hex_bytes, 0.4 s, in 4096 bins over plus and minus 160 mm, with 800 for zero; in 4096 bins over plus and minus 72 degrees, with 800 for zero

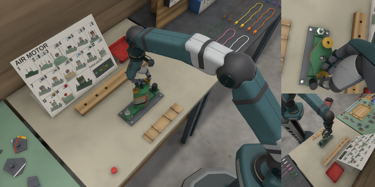R 22 796 634, 58 80 15, -77 60 -20, 16, tips 15 32 124, 21 63 125, 4 62 125. Base. Camera 964, 0 82 58, 100 0 0

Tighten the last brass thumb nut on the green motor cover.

7B37F9807801ACEBBBE8E8028448018018188038007E8803800800800
